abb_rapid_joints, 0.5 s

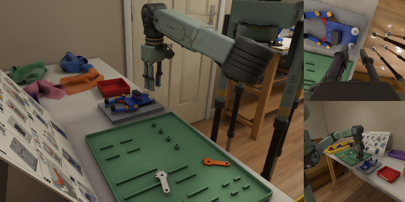R joints -21 99 72 126 72 99 167, 489 -252 98, 0 0 -100, -100 8 0, 33. Torso joints 590. Camera 1118 265 436, -68 -57 -45, -64 76 1
MoveAbsJ [-20.8,99.0,71.6,126.1,71.6,99.2,166.6], vmax, fine, tool0;
g_MoveTo 33.2;
Set_torso [589.8];

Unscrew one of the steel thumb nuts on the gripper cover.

MoveAbsJ [-20.8,98.9,71.9,125.9,72.0,99.0,166.4], vmax, fine, tool0;
